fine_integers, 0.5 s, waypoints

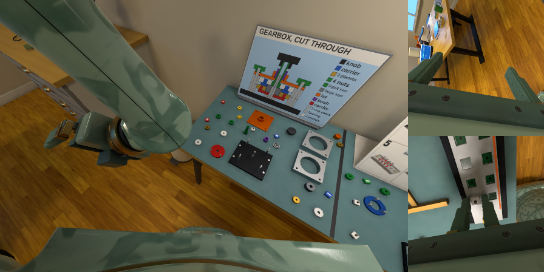R 117 -624 804, 1 1 -100, -86 50 -1, 20. L 291 242 1047, 3 85 -53, 20 -52 -83, 110. Base. Camera 158 3 1311, 56 3 -83, 5 -100 0
11714,-62407,80400,-15580,27104,20,2038,29058,24173,104692,-21192,-1976,-1501,11000,0,0,0

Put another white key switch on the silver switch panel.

14587,-60179,84063,-15817,26967,19,2038,29065,24203,104683,-21196,-1975,-1501,11000,7,5,2
